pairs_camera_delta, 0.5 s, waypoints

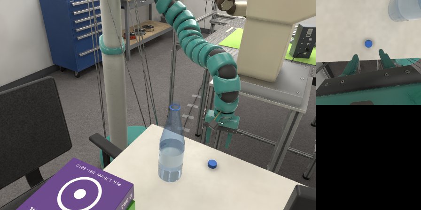R 222 139 930, -3 83 55, -93 -23 29, 60. Camera 746, 3 -84 -55

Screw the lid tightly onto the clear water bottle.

position x=-2 y=+57 z=+38
